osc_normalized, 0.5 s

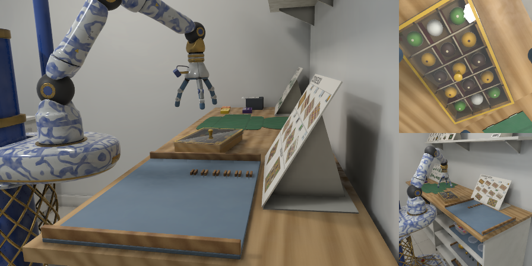R 468 249 166, 1 0 -100, -37 93 -1, 142, tips 0 -82 147, 71 41 147, -71 41 146. Base. Camera 729 -1019 307, -20 96 -19, 98 19 -4

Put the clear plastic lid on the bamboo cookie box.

done
